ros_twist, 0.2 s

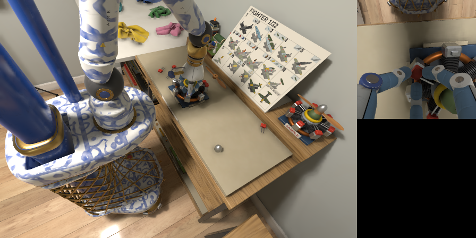R 372 -21 943, 0 0 -100, 55 83 0, 19, tips 0 -17 147, 16 9 147, -15 8 147. Base. Camera 37 -445 1451, 35 49 -80, 88 -47 10

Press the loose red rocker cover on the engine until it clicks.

twist: {linear: {x: -0.012, y: -0.014, z: 0.000}, angular: {x: 0.00, y: 0.00, z: 0.00}}
gripper: {position: 0.009}
thumb: {thumb_x: 0.000, thumb_y: 0.026, thumb_z: 0.000}
index: {index_x: -0.019, index_y: -0.013, index_z: 0.000}
middle: {middle_x: 0.019, middle_y: -0.012, middle_z: -0.001}
cmd_vel: {linear: {x: 0.000, y: 0.000}, angular: {z: 0.00}}
